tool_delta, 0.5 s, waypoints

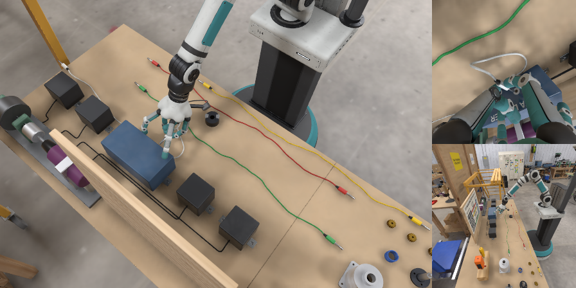R -140 955 556, -25 92 -30, -60 -39 -70, 132, tips 0 28 100, 10 -2 143, 69 95 129, -50 57 143, -14 -3 146. Base. Camera 1008, 1 88 48, 100 -1 0

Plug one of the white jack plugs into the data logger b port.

R501519513501501497503t500500499i493499496m500500500r501507497l508501496 B500500500
